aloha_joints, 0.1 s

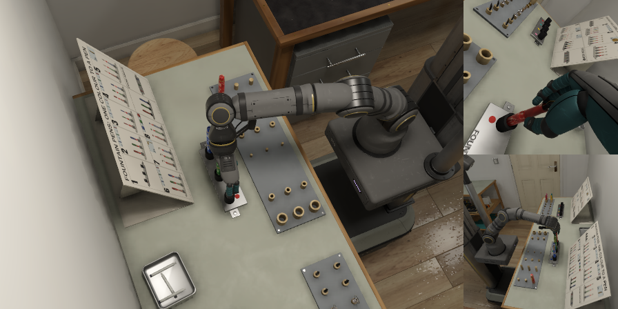R joints -9 38 -28 59 54 88 -94, 561 45 965, 0 0 -100, 23 97 0, 19, tips 13 24 104, 18 55 105, 4 55 105. Torso joints 434. Base. Camera 776 476 2148, -19 -39 -90, -92 38 3
[-0.150, 0.669, -0.494, 1.032, 0.945, 1.542, -1.645, 0.24, 0.013, 0.024, 0.104, 0.018, 0.055, 0.105, 0.004, 0.055, 0.105, 0.434, 0.000, 0.000, 0.000]

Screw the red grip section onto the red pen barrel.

[-0.150, 0.669, -0.494, 1.032, 0.945, 1.543, -1.645, 0.17, 0.013, 0.028, 0.104, 0.018, 0.052, 0.105, 0.004, 0.051, 0.105, 0.434, 0.000, 0.000, 0.000]
